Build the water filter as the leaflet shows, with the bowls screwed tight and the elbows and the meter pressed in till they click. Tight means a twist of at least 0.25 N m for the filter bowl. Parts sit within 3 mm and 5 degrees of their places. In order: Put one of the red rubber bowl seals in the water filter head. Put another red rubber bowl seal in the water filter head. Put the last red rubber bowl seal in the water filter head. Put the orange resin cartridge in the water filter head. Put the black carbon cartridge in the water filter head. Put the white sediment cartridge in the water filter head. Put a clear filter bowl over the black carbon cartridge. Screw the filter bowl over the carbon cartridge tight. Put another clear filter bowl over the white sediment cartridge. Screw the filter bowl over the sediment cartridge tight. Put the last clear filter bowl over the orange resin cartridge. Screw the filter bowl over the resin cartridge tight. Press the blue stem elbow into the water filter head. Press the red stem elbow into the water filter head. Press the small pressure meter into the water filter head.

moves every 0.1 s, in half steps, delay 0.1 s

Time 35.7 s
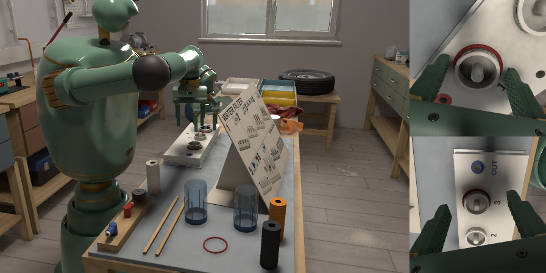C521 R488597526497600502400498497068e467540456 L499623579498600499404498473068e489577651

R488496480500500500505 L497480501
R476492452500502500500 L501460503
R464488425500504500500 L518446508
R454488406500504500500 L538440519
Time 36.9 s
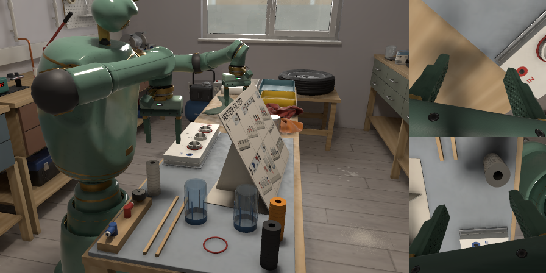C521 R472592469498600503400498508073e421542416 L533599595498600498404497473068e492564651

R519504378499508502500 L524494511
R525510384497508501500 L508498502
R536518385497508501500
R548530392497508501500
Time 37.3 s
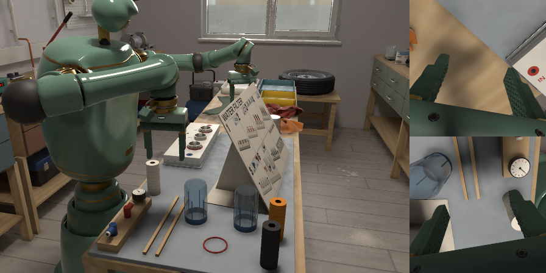C521 R477593447498600503401497513073e412545414 L536598596498600498404498473068e493564650

R558544404498508499500e521504503
R566552413498508499500
R570556422496506498500
R573556430496506498500
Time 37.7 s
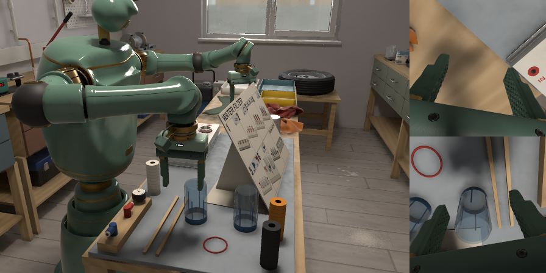C521 R490603427497600503402496518073e416547414 L537598596498600499404498473068e493564650

R569558433
R562560438498504499500
R546556459498504499500
R526548482
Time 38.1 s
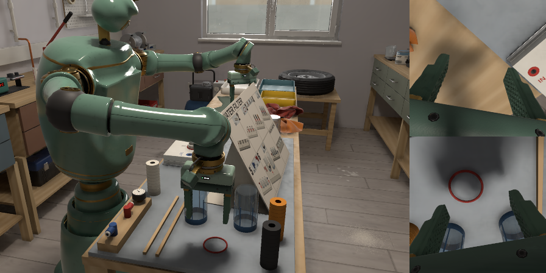C521 R503616413497600503402496522073e430551418 L537598596498600499404498473068e493564650

R510528494
L497498501
hold
hold
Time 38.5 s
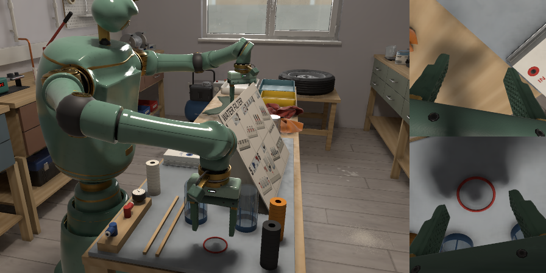C521 R506621412497600503402497522073e434554420 L536598596498600499404498473068e493564650

R504514502499502497500
R506530506
R507538508
R505538507
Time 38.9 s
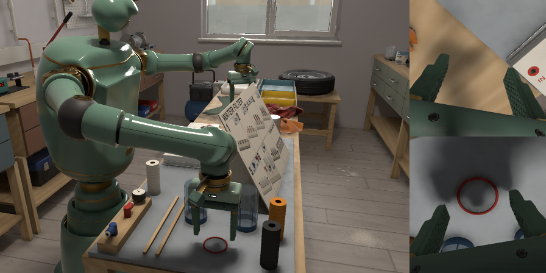C521 R507627413498600502403498523073e435557420 L536598596498600499404498473068e493564650

R503532504
R502524501
R500512500
hold
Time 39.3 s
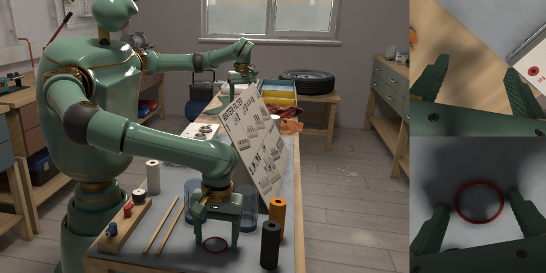C521 R507632413498600502403498523073e437560421 L536598596498600499404498473068e493564650

R498500499500500500477
hold
hold
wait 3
R495480502
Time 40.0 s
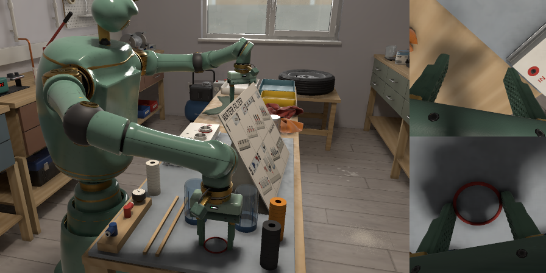C521 R507632413498600502403498523056e437560421 L536598596498600499404498473068e493564650

R484456505
R458434509500498500500
R435422514
R422416517502498501500
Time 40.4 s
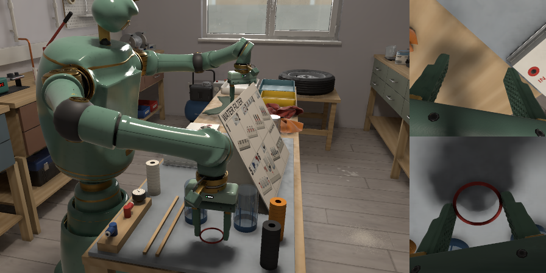C521 R503624414499600502402498522056e431556418 L537598596498600499404498473068e493564650

R419414522502496501500
R425418541501496503500
R435426564501496503500
R453448588501494503500
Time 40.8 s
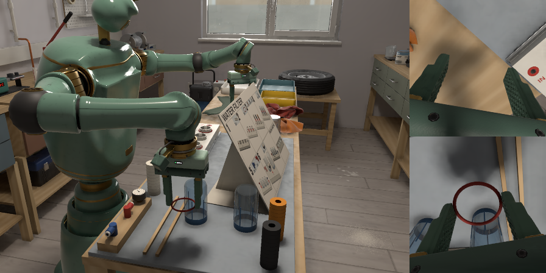C521 R485604422500600502402499520056e410549413 L536598596498600499404498473068e493564650

R468468608501494503500e499484502 Le499500502
R482486616502494501500e520482504
R488494617504494502500
R491500620504494502500
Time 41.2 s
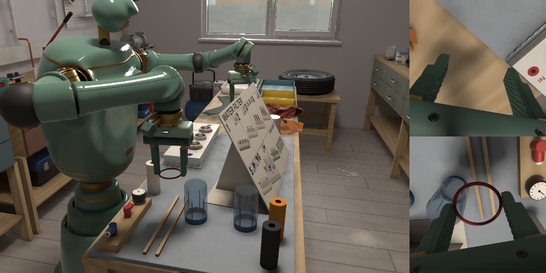C521 R479598444499600501401499515056e413546414 L536598596498600499404498473068e493564650

R492502621502494501500
R490502625502494501500
R490500625502494501500
R491500620502494501500
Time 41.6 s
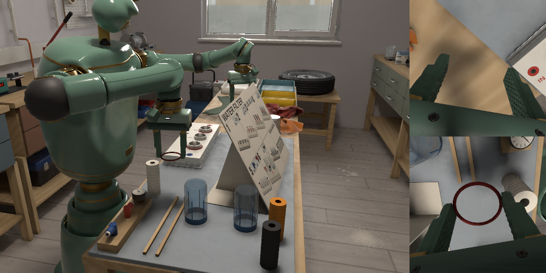C521 R477598467498600501401498512056e424545417 L536598596498600499404498473068e493564650

R492500619503494499500e588488548
R491498620503494499500
R489496619502494501500
R494498622502494501500
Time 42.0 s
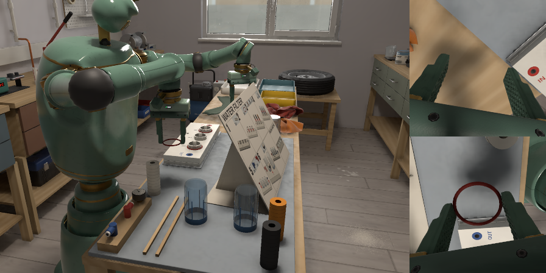C521 R476598492499600501400499508056e443542427 L536598596498600499404498473068e493564650

R501502622503494499500
R512506619503494499500
R525510616502494501500
R539514611502494501500
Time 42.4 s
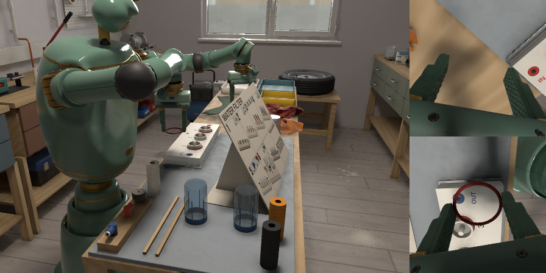C521 R476598518498600501400498503056e462542446 L536598596498600499404498473068e493564650

R548516607503496499500
R556516602503496499500
R558520598503496499500
R557534595503496499500
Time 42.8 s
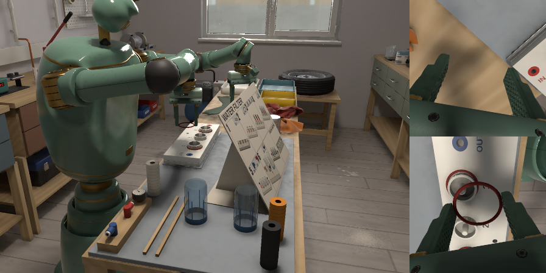C521 R488602543497600501400497499056e475544474 L536598596498600499404498473068e493564650

R549544584
R533548557502498496500
R516546529
R505528512
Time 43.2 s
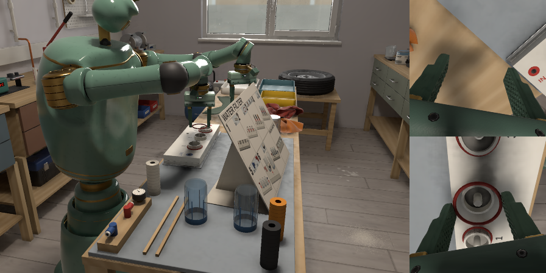C521 R496610557497600501400497497056e477549487 L537598597498600499404498473068e493564650

hold
hold
hold
R496512507
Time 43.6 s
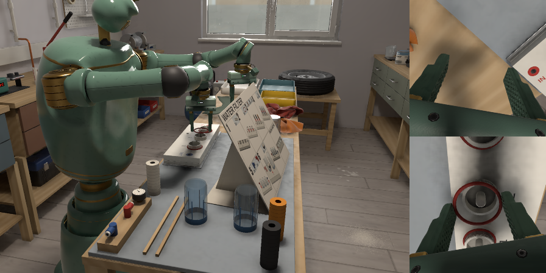C521 R497614559498600502400498497056e477551488 L536598596498600499404498473068e493564650

R494522511
R495522509
R498518504
R498514499
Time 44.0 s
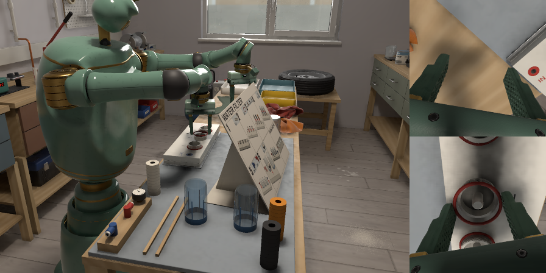C521 R497618560498600502400498497056e477554490 L536598596498600499404498473068e493564650

R499512497
R499520497
R500528500
hold
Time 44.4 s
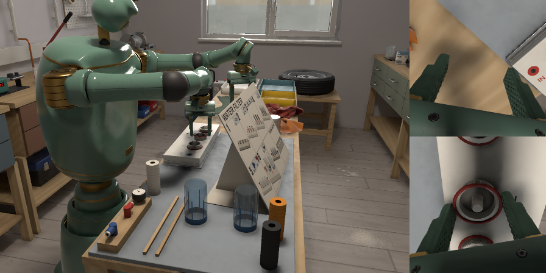C521 R496620560498600502400498497057e477555490 L536598596498600499404498473068e493564650

R500510500
hold
hold
R500506500499500502514
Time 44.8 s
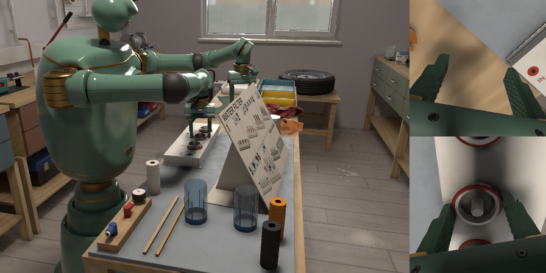C521 R496621560498600502400498497056e477556490 L536598596498600499404498473068e493564650

R500504500500500500511
hold
hold
hold
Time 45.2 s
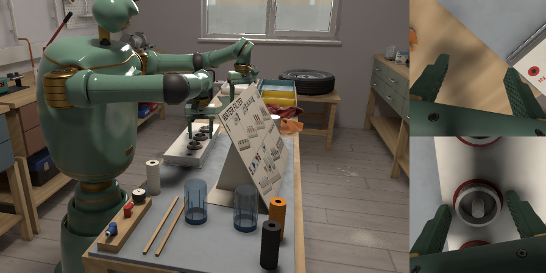C521 R497622560498600502400498497067e477557490 L536598596498600499404498473068e493564650

hold
R501476498
R501450494498498499500
R503430479497494501500
R509418459497492501500
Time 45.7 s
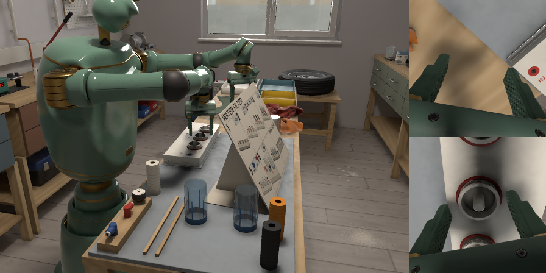C521 R497615559498600501400499496067e477550488 L536598596498600499404498473068e493564650

R518412439496488500500
R523410426495486502500
R524414420495484502500
R526416416494482499489
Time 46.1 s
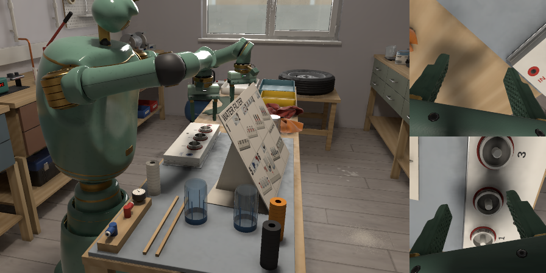C521 R500598548498600499401498488067e475540480 L536598596498600499404498473068e493564650

R528416413492482498500
R530416413491480500500
R530412412491478500500
R528414413492478498500
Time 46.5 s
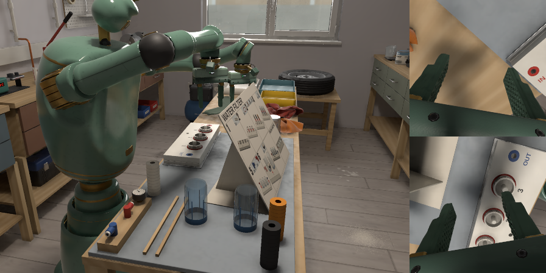C521 R507578527500600493404498472056e466523468 L536598596498600499404498473068e493564650

R526418412492478498500
R527422410492478498500
R532434406492476498500
R536448399491476495500
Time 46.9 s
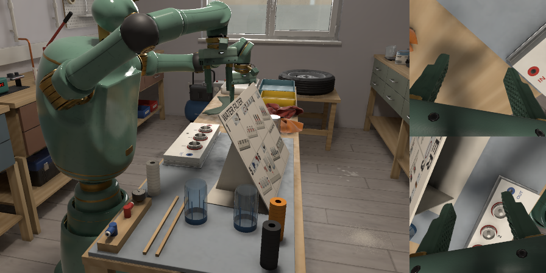C521 R512562510502599489409498458056e460516463 L536598596498600499404498473068e493564650

R538468391491476495500
R538490386491476495500
R539510384491476495500
R537528388491476495500
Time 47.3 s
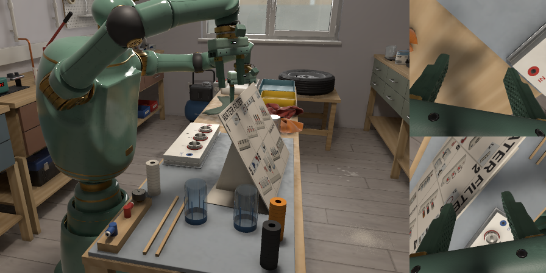C521 R520555487508599485418498442056e454513456 L536598596498600499404498473068e493564650

R535544391492476493500
R532556397494478494500
R530564400494478494500
R529568406494480494500
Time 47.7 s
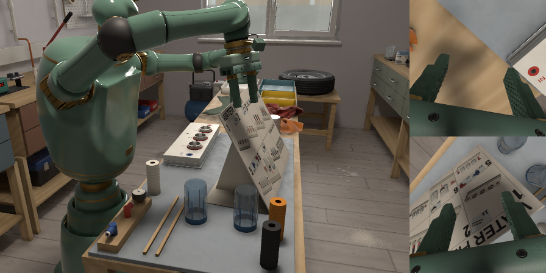C521 R529566461515597482431497428056e452522443 L536598596498600499404498473068e493564650

R531568407495480493500
R532568406495480493500
R531570407497482494500
R531572410497484494500
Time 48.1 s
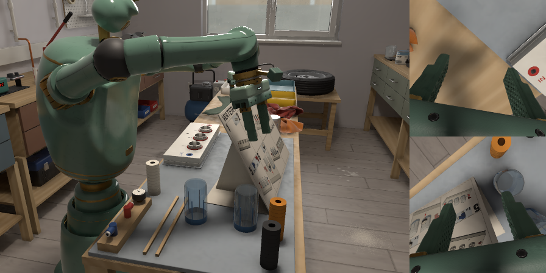C521 R534579443521596482441497419056e451530438 L536598596498600499404498473068e493564650

R529574415496486495500
R525574425496488495500
R519564449497492496500
R512548475497496496500
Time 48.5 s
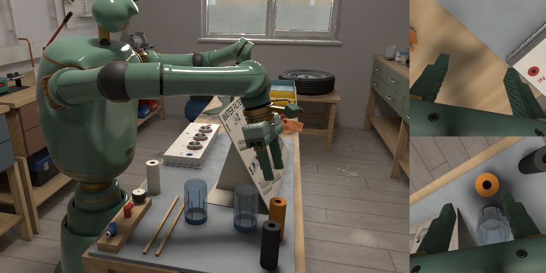C521 R541596423525595482451497413056e454544436 L537598596498600499404498473068e493564650

R507528492
hold
R500500500
hold
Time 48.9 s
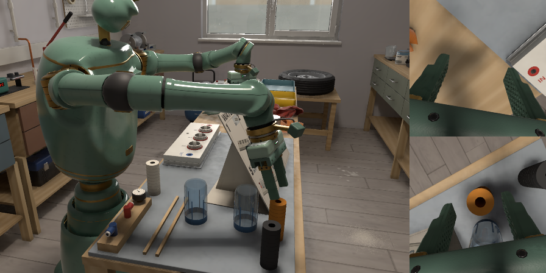C521 R542601421527595482452497412056e455546436 L536598596498600499404498473068e493564650

R500502500
R501520498
R502538496501500498500
R503550495
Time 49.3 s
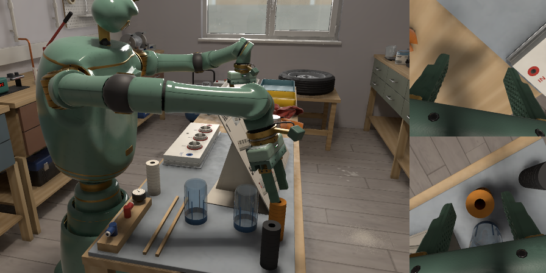C521 R543606421527595482452497412056e455548436 L536598596498600499404498473068e493564650

R503552495
R501544498
R498530499
R498514499
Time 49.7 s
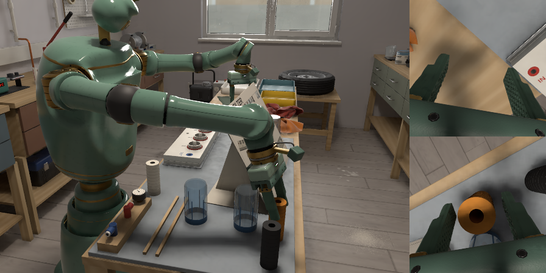C521 R543615420527595482452497412056e456554436 L537598596498600499404498473068e493564650

hold
hold
R499498502500498500471
hold
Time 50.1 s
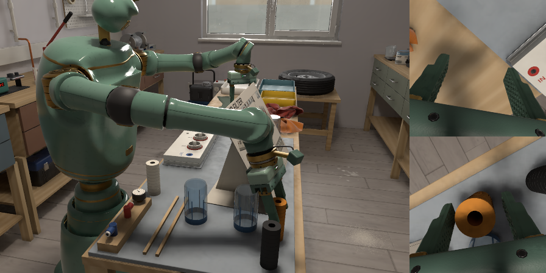C521 R543616420527594482452497412054e456554436 L536598596498600499404498473068e493564650

R498498499
hold
hold
hold
R499474502500502500500
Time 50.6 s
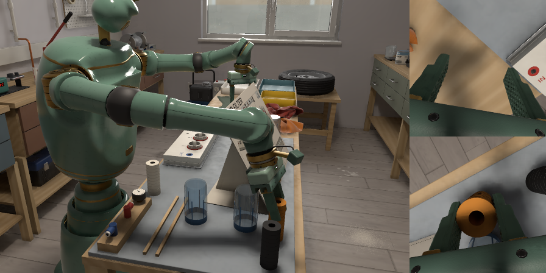C521 R543616420527595482453497412037e456554436 L536598596498600499404498473068e493564650

R497448505500504500500
R491420516500506500500
R486402525500508500500
R484390532500512500500
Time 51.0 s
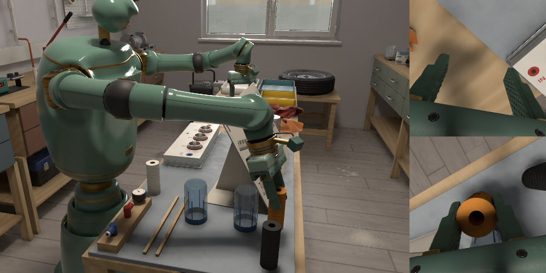C521 R543606421527594482451497413037e455549435 L537598596498600499404498473068e493564650

R484390537500514500500
R482388540502514501500
R480388541501516503500
R479386543499518502500
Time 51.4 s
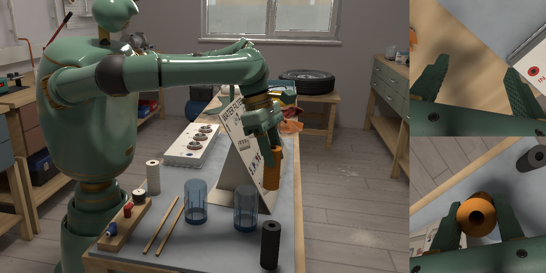C521 R539583429526594479442498418037e452535436 L536598596498600499404498473068e493564650

R477392542500518500500
R478388545500518500500
R480392548500520500500
R473404565500522500500
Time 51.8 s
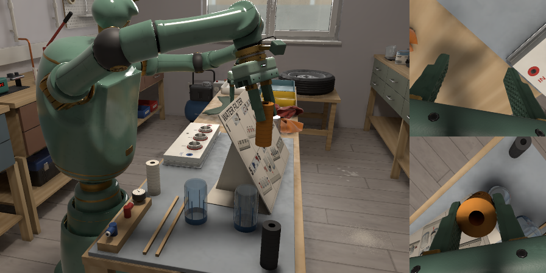C521 R535559438523594476432498427037e451522442 L536598596498600499404498473068e493564650

R463424583501522503500
R456450592501520503500
R454472600500522500500
R451486605500522500500
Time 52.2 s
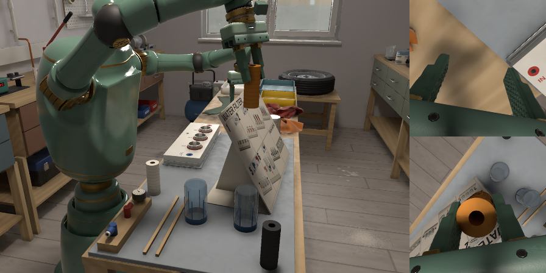C521 R528542454518594473421497439037e449511451 L536598596498600499404498473068e493564650

R451496610502522501500
R450506612502522501500
R450514612501522503500
R452528608501522503500
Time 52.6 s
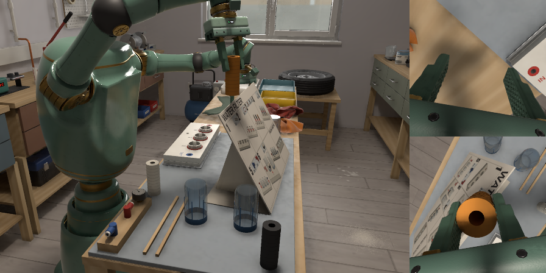C521 R518541477514594470412498453037e448505457 L536598596498600499404498473068e493564650

R456544604502522501500
R459562594502520501500
R462576589502520501500
R465582584502520501500
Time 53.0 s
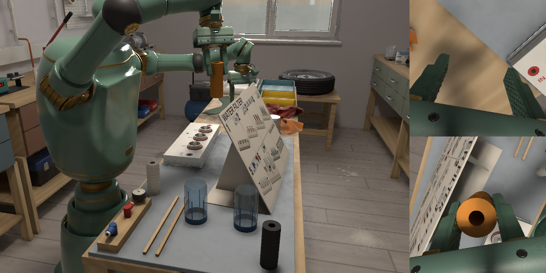C521 R508553501508594468405498470037e455508465 L536598596498600499404498473068e493564650

R464584581500518500500
R463584580500518500500
R463582580502518501500
R464582578502516501500
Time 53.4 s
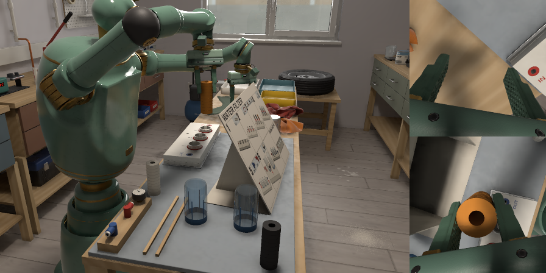C521 R500571518503594467401498484037e464517474 L536598596498600499404498473068e493564650

R465584576502514501500
R468584567503512499500
R472584555503510499500
R481572535502506501500
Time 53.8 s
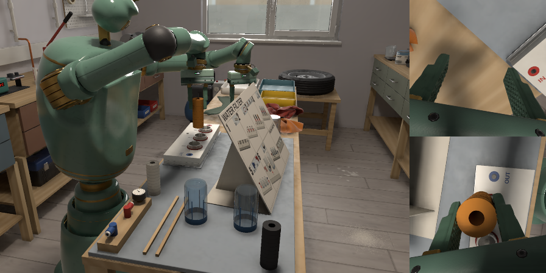C521 R493589534500594467400498494037e472530484 L536598596498600499404498473068e493564650

R489552519502504501500
R495528509
R497508501
R498500499
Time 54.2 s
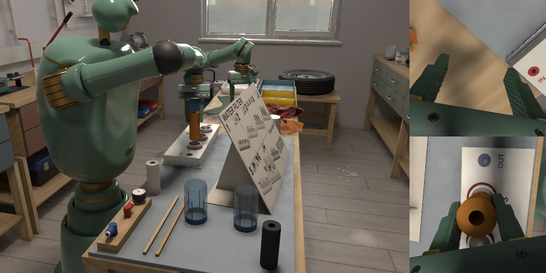C521 R492599537499595468400497497037e474535486 L537598596498600499404498473068e493564650

hold
hold
R498502499
R497506496
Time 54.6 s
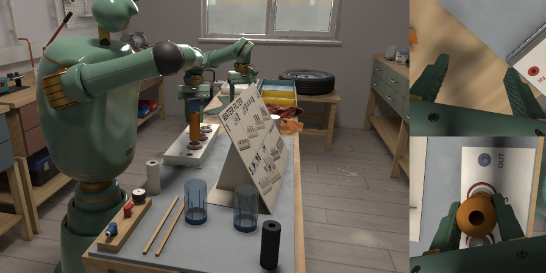C521 R492599537499595468400497497037e474535485 L536598596498600499404498473068e493564650

R497510496
R498510499
R498510499
R498510499
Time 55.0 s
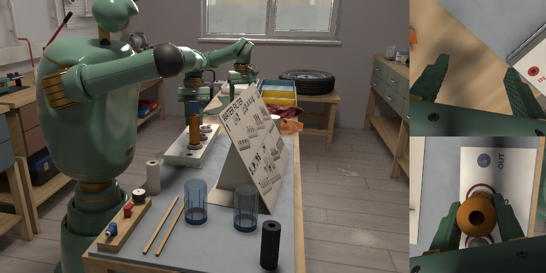C521 R491601537499595468400497497037e474536485 L536598596498600499404498473068e493564650

R498510499
R497510501
R497510501
R500510500
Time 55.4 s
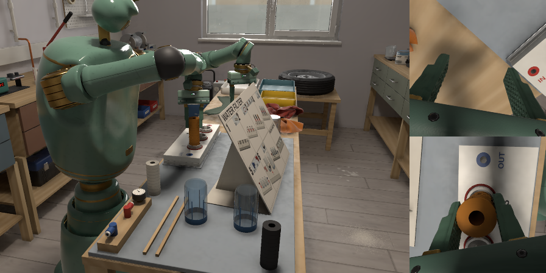C521 R491604537499595468400497497037e475538485 L536598596498600499404498473068e493564650

R500510500
R498510499
R498510499
hold
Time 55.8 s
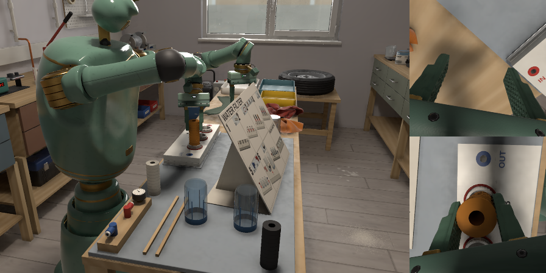C521 R491606537499595468400498497037e475540485 L536598596498600499404498473068e493564650

hold
hold
R500500500
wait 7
R498500499500500500514
R497502501500500500513
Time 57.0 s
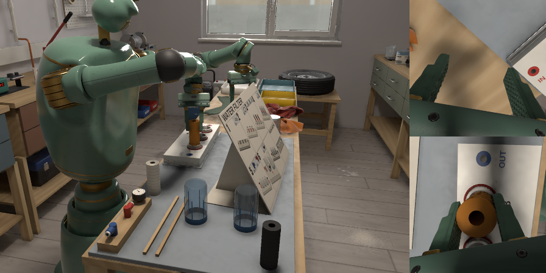C521 R491606537498595468400497497037e475540485 L536598596498600499404498473068e493564650

hold
hold
R499500502
hold
hold
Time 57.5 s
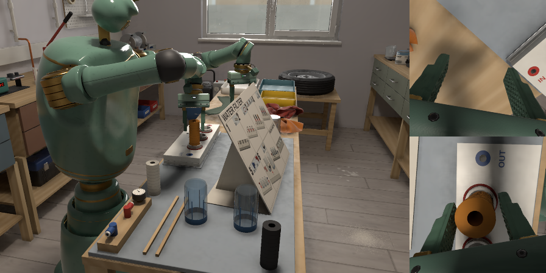C521 R491607537498595468400497497050e475540485 L536598596498600499404498473068e493564650

hold
R499480506
R498458512
R493440508
